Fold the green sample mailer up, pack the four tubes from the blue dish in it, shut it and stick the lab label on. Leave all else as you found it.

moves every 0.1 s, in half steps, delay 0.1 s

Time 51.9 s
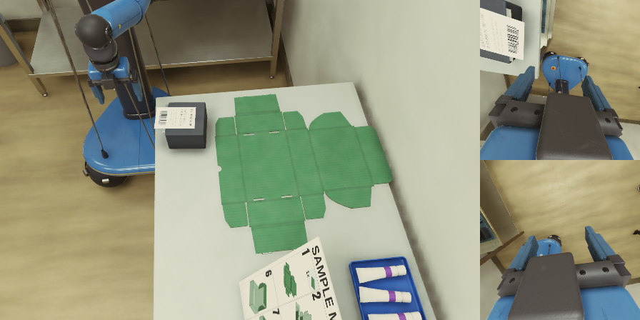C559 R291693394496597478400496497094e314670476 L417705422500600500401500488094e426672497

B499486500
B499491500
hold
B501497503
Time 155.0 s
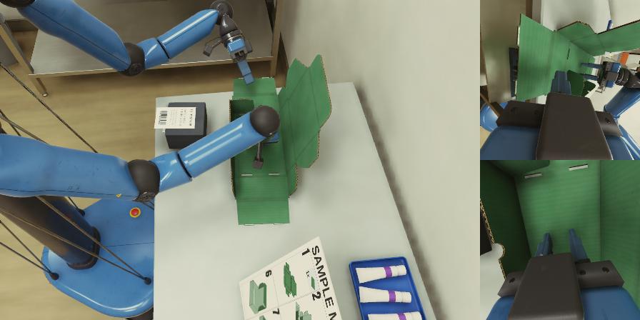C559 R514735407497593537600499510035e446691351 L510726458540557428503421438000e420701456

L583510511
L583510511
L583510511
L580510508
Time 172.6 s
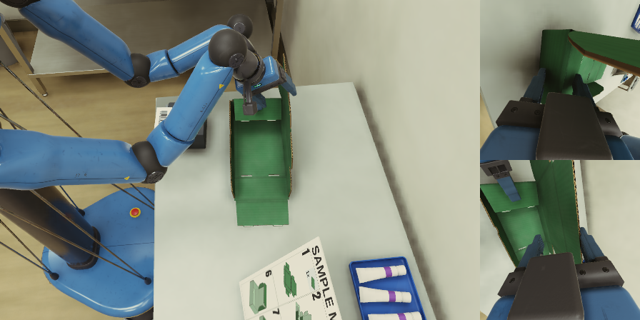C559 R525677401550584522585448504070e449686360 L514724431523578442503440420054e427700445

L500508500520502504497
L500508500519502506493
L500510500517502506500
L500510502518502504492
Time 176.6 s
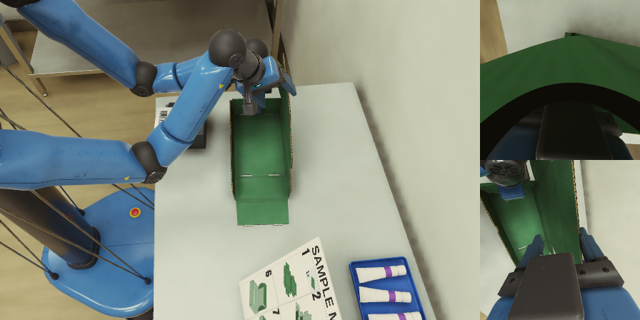C559 R525677401550584522585448504070e449686359 L514732435507600501504500400013e434697434

hold
hold
L500500500
hold
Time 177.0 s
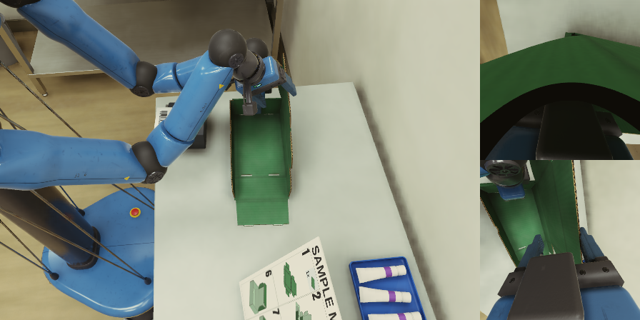C559 R525677401550584522585448504070e449686359 L514732435507600501504500400013e434697434

L500498500
hold
hold
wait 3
L498494498
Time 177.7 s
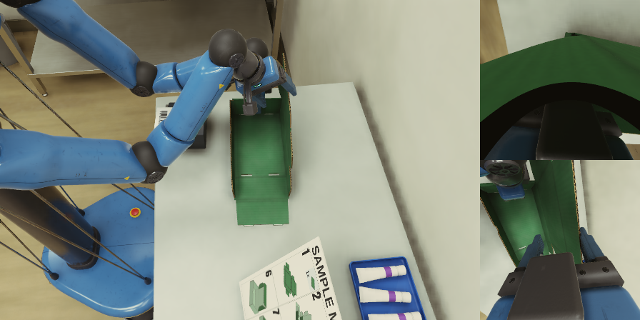C559 R525677401550584522585448504070e449686359 L514732435507600501504500400012e434697434

L496492498
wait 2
L500496498500502498505
L500498498
L500500498
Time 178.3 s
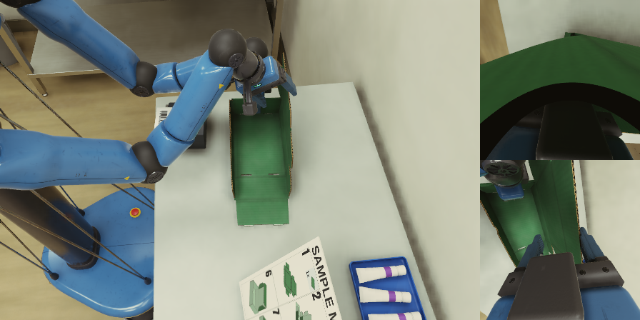C559 R526677401551583522585448503070e449686359 L514731435506600501504501400013e434697433

L500500498
L500502500
L500504500500500500500
L500504500
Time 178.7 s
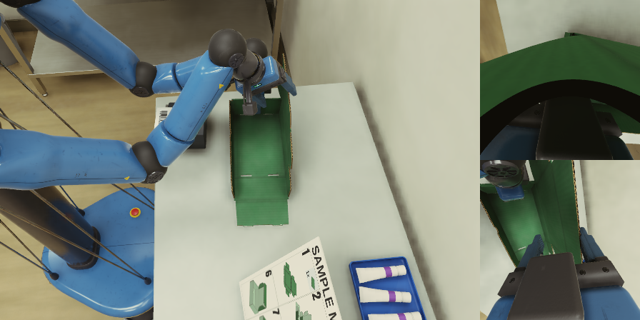C559 R525677401550584522585448504070e449686359 L514731435507600501503500400013e434697433

L498506500
L498508500
L498512500
L498514500
L498516500
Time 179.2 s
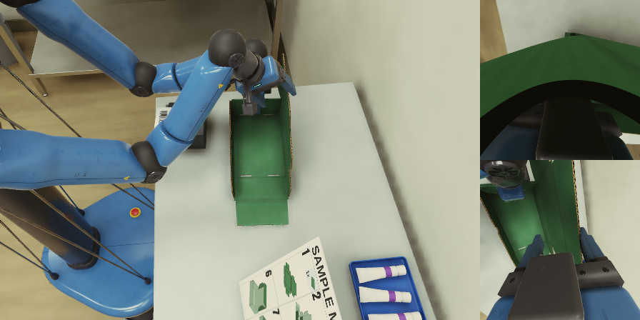C559 R525677401550584522585448504070e449686359 L514732435507600501504500400013e434697433

L498518500
L498522500
hold
L498522500
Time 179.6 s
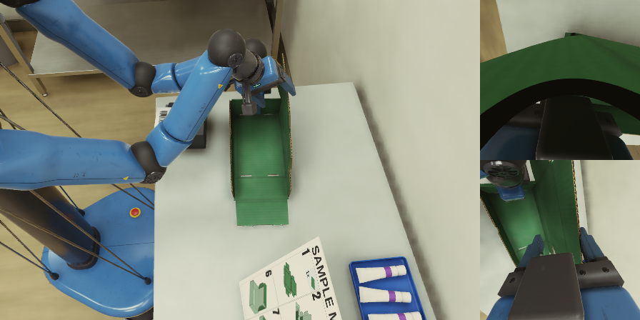C559 R525677401550584522585448504070e449686359 L514732435508600501504500400013e433697433

hold
hold
L498520500500500502507
hold
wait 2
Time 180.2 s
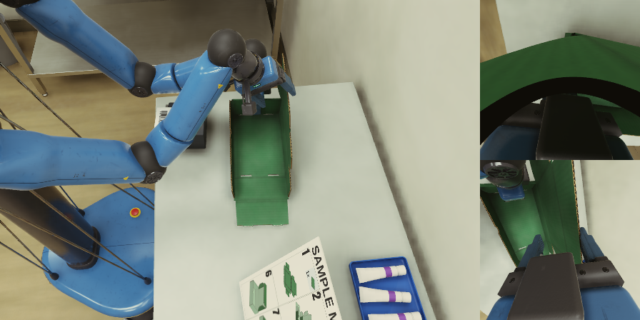C559 R525677401550584522585448504070e449686359 L514732435508600501504500400013e433697433

hold
L498512500500500502507
hold
hold
L498508500500500502514
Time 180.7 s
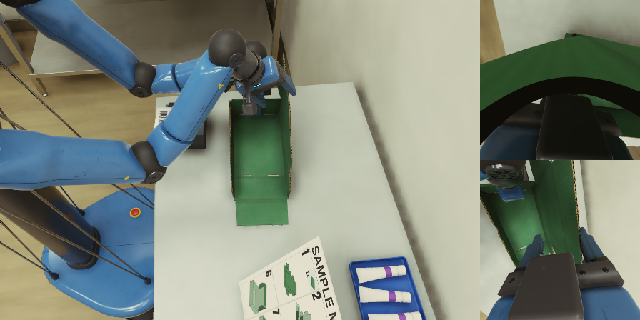C559 R525677401550584522585448504070e449686359 L514733435508600501504500400013e433698433

L498504500500500502517
hold
hold
L498498500
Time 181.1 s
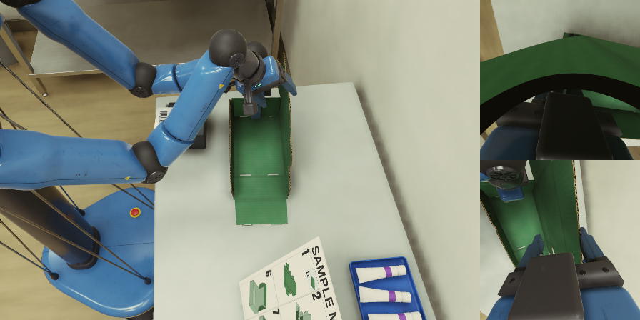C559 R526677401550584522585448504070e449686359 L514734435507600500503500400030e433698433

hold
hold
hold
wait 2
L500500502
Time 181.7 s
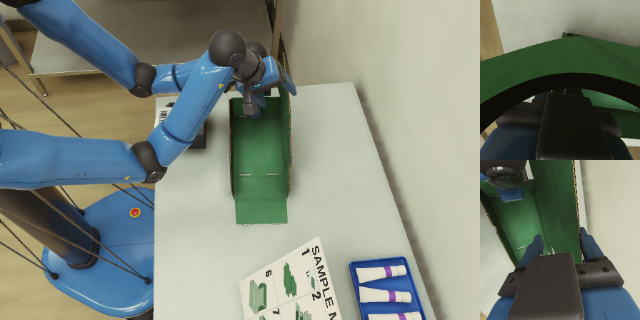C559 R525677401550583522585448504070e449686360 L514734435507600500504500400030e433698433

hold
hold
hold
L500500504504500500491
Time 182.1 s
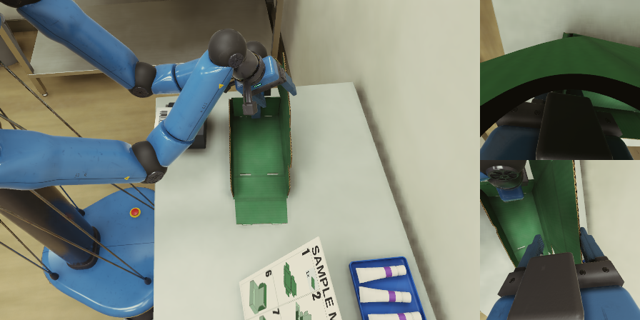C559 R525677401550583522585448504070e449686360 L514734435507600500504500400030e433698433

L499500506508498499483
L499500506510498499500
L499500506510500501477
L499500506510500501500
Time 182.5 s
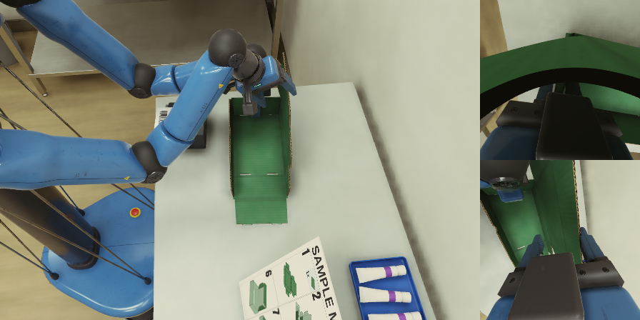C559 R525677401551583522585448504070e449686359 L513734436507600507504507400016e433698432

L502498504508500501489
L502498504508500501500
L500500504510500499500
L500500504
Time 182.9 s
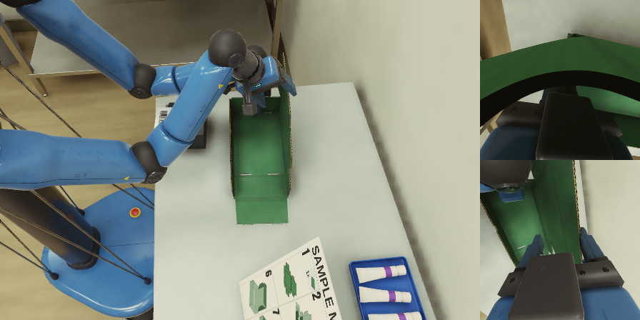C559 R525677401551583522585448503070e449686359 L514734437506599509504509401015e433697432

hold
hold
hold
hold
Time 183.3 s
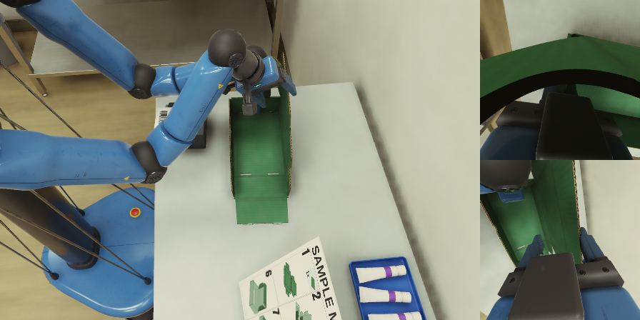C559 R525677401551583522585447503070e449686359 L514734437506599510504510401015e433698432

L502502502
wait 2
L502506502
L502510502
R500502500500500500500 L502514502
L500518502
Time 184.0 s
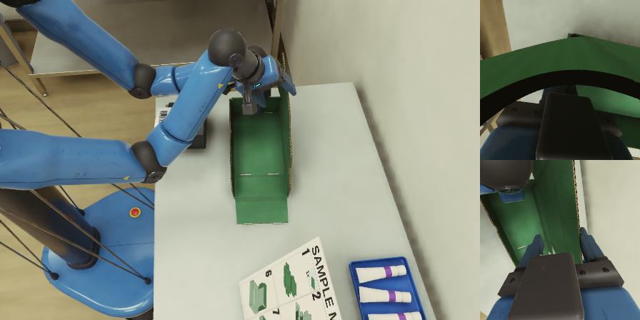C559 R525677402550583522585448504070e449686360 L514734437507599509504509400015e433698432

L500518502
L498522502506498501500
R504500500 L498526500
L498528500
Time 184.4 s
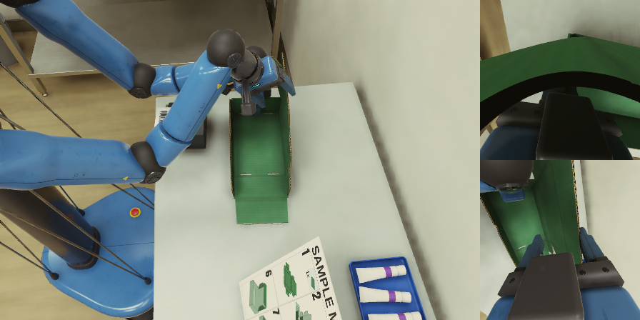C559 R525677401551583522585447504070e449686359 L514735437507599508504508400015e433697432

L498532500506500501500
L498534500504500500500
L498536500504498500500
L498538500504498502500
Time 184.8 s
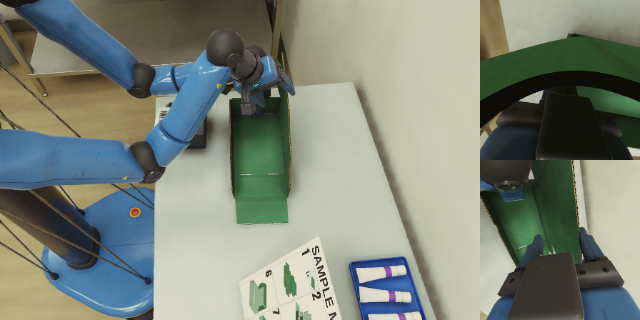C559 R525677401551583522585447504070e449686359 L514735437508599507504507400015e433698433

L498540500
L498540498504500504500
L496542498502500504500
hold
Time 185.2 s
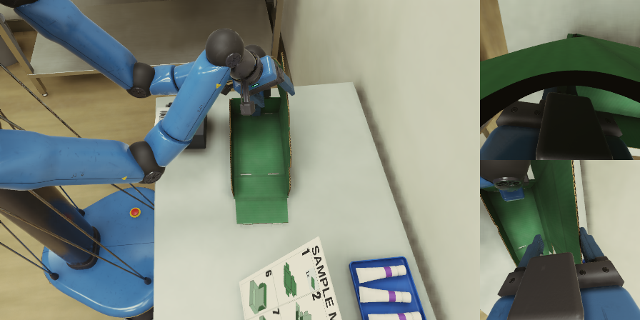C559 R524677401551583522585447504070e449686359 L514736437508600506504505400014e433698433

hold
L498534498504500502507
L498524496500500500500
L500518496502498498500
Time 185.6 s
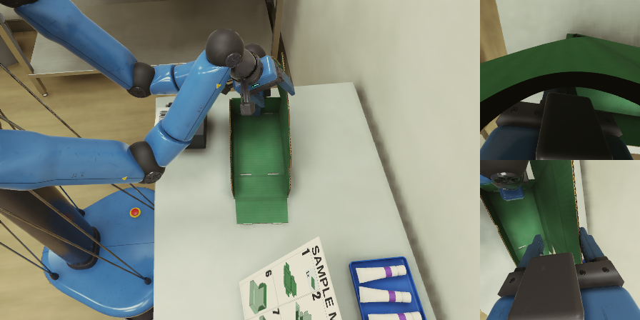C559 R525677401551583522585447503070e449686359 L514736436508600503503503400013e432698433

L500512498503498494500
L500508496501500488500
L500506496502500482500
L498506498504500478507
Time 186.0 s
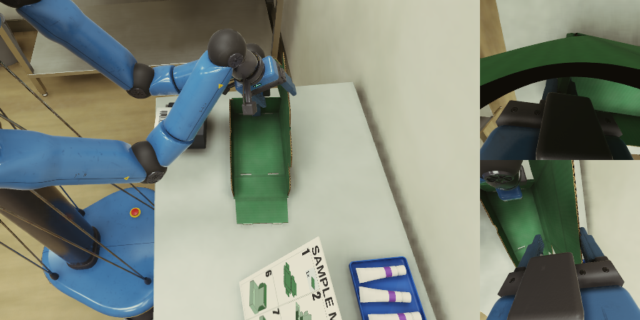C559 R525677401551583522585447503070e449686359 L514736436511599503504503400014e431699433

L498506498504500478500
L498508498504500478507
L498508498504500480500
L496508498502500482500
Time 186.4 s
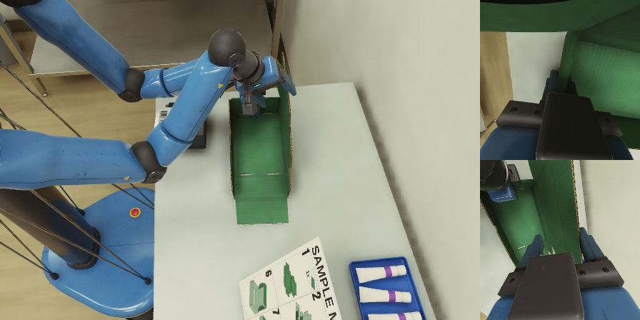C559 R525677401551583522585447504070e449686359 L514735436527596504504503400014e422704433

L498508498502500484500
L500508498504500484500
L504506498504502484500
L506508499504502484500
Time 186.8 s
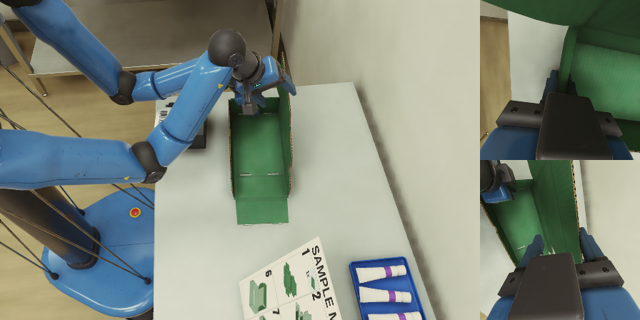C559 R525677401551583522585447504070e449686359 L514735436538592504504503400014e416706433

L508508499504500484500
L508508499503500486500
L510508499501500486500
L510508499502500484500
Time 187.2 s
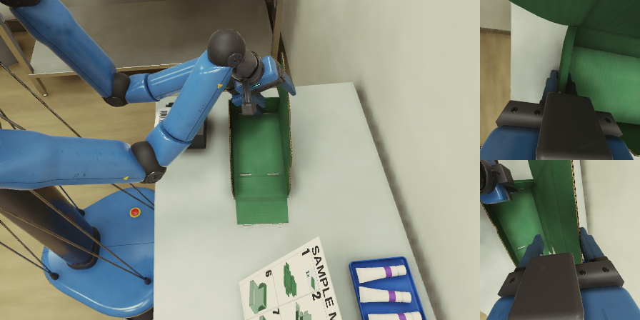C559 R525677401551583522585447504070e449686359 L516734436547588505504503400014e412708433

L510508499504500484500
L508510499503500488500
hold
hold
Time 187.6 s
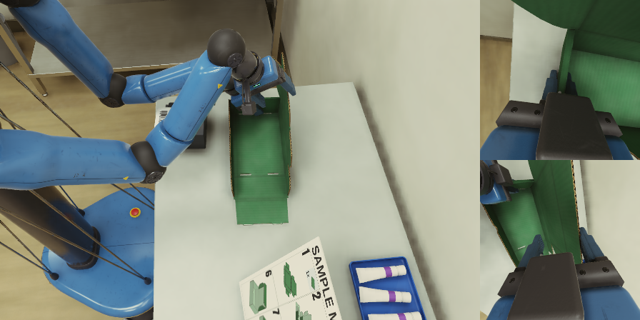C559 R525677401551583522585447504070e449686359 L517734436552585505504503400014e410708433

L504512498
hold
hold
hold
